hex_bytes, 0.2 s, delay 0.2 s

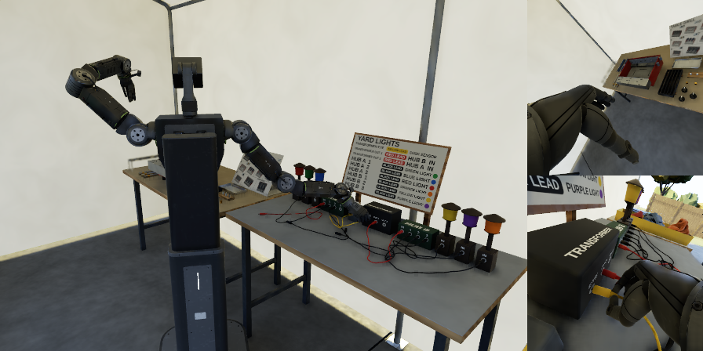R 496 708 1607, 36 91 22, 60 -4 -80, 0, tips 13 30 90, 16 45 92, 6 38 53, -8 36 47, -18 35 43. L -677 135 1852, 0 100 0, 16 0 -99, 81, tips 13 10 103, 18 -89 104, 3 -90 105, -11 -90 102, -24 -88 86. Base. Camera 1570, 0 28 96, 100 0 0

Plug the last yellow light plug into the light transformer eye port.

8097F6810800800800FFF80080080080080080080080080080080080080080080081B7EC8018008008000008008008008008008008008008008008008008008008007FF801803
